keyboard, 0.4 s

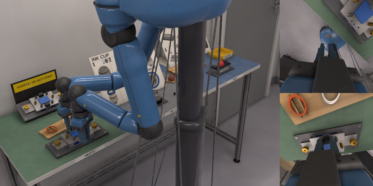R -374 902 1285, 0 100 0, 78 0 62, 25. L -276 850 1111, 0 100 0, 36 0 93, 17. Base. Camera 968, -2 50 87, 100 5 0

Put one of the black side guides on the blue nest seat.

R> f4 x25
